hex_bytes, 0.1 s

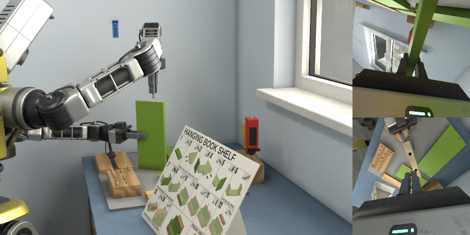R -92 295 1785, -1 100 0, 44 1 90, 6. L -134 471 1813, 95 -1 -32, 32 0 95, 18. Base. Camera 613, -1 22 98, 100 3 0

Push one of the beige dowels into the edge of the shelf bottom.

7F68348197FF7F1815FFA800800800800800800FFE800800800
